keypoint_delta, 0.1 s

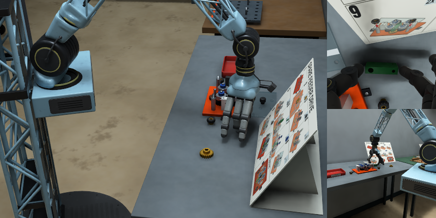R 226 916 1484, -1 100 -2, -44 -2 -90, 71, tips 0 -48 175, 30 100 174, 0 46 178, -30 99 174. Camera 949, -2 50 86, 100 5 0

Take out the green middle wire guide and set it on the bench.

R498478505505500510496500491t500493500i500519488m500505500r500520488
